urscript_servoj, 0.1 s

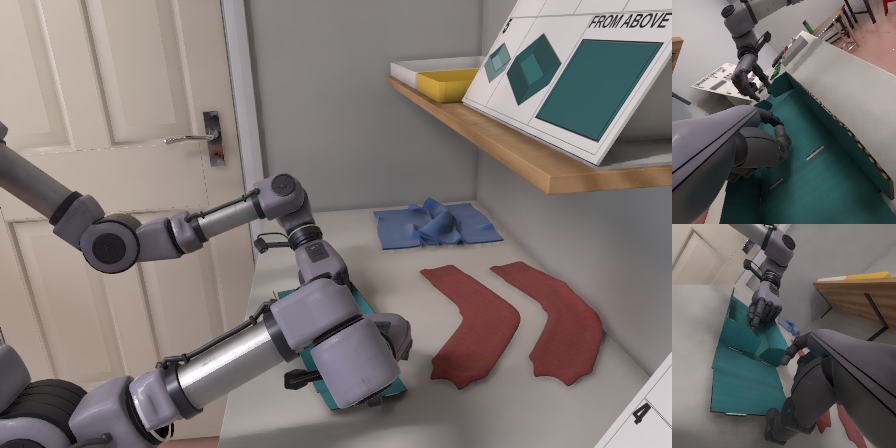R joints 29 13 82 64 -78 -63, 624 -198 31, 26 33 -91, 38 83 41, 41, tips 14 8 118, 24 85 120, 5 44 74, -11 40 66, -27 37 60. L joints 38 -12 67 36 -89 -81, 614 24 -3, 18 -18 -97, -1 98 -18, 0, tips 32 -78 95, 27 -113 120, 5 -40 64, -11 -37 58, -27 -36 55. Torso joints 363. Base. Camera 413 -789 490, 25 90 -35, 95 -29 -6
servoj([0.5073, 0.2199, 1.4353, 1.1196, -1.3593, -1.1026]) # right
rq_move(146) # right
set_thumb([0.014, 0.008, 0.118]) # right
set_index([0.024, 0.085, 0.120]) # right
set_middle([0.005, 0.044, 0.074]) # right
set_ring([-0.011, 0.040, 0.066]) # right
set_little([-0.027, 0.037, 0.060]) # right
servoj([0.6628, -0.2075, 1.1719, 0.6323, -1.5458, -1.4166]) # left
rq_move(255) # left
set_thumb([0.032, -0.078, 0.095]) # left
set_index([0.027, -0.113, 0.120]) # left
set_middle([0.005, -0.040, 0.064]) # left
set_ring([-0.011, -0.037, 0.058]) # left
set_little([-0.027, -0.036, 0.055]) # left
set_torso([0.363])
set_base([0.000, 0.000, 0.0000])

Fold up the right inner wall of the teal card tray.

servoj([0.5024, 0.2197, 1.4576, 1.1577, -1.3663, -1.0889]) # right
rq_move(186) # right
set_thumb([0.020, 0.014, 0.116]) # right
set_middle([0.005, 0.044, 0.075]) # right
set_little([-0.027, 0.036, 0.060]) # right
servoj([0.6454, -0.2296, 1.1597, 0.5256, -1.5306, -1.4238]) # left
set_thumb([0.032, -0.078, 0.094]) # left
set_index([0.024, -0.079, 0.126]) # left
set_ring([-0.011, -0.038, 0.058]) # left
set_torso([0.362])
